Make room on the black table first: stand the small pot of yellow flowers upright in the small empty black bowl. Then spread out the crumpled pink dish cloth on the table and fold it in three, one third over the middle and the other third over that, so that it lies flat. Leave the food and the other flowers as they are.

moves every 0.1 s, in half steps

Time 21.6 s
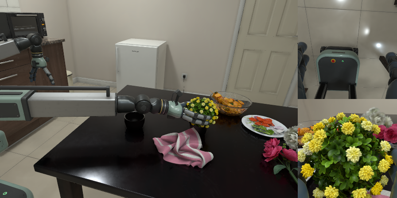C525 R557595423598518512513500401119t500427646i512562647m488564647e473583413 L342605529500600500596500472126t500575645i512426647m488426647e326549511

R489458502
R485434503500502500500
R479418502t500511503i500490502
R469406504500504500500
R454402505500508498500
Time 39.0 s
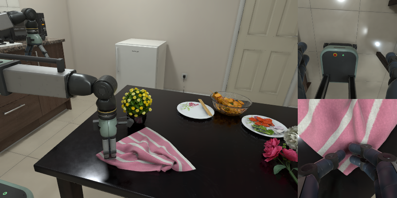C525 R468615382501600500524500403005t500488645i512510646m488511646e443553384 L342572529500600500596500472126t500575645i512426647m488426647e326517511

R402502480500482502500
R400502481500482500500
R399502483500480502500
R399502483500480500500
R405502484500482502500
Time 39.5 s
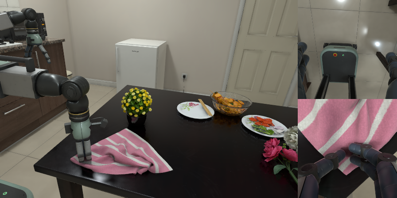C525 R448615377501600500537500407006t500488645i512510646m488511647e423553381 L342572529500600500596500472126t500575645i512426647m488426647e326517511

R413502486500484500500
R427502487500486502500
R443500490502488500500
R464484495
R484464499
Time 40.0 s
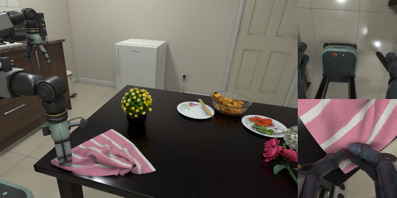C525 R434615375500600501546500411006t500488645i512510646m488513647e409552379 L342572529500600500596500472126t500575645i512426647m488426647e326517511

R495440503m500501501
R500424510500502502500m500498499
R502424529500512500500m500497499
R506434550500524500500
R507450573500534500500m500498499
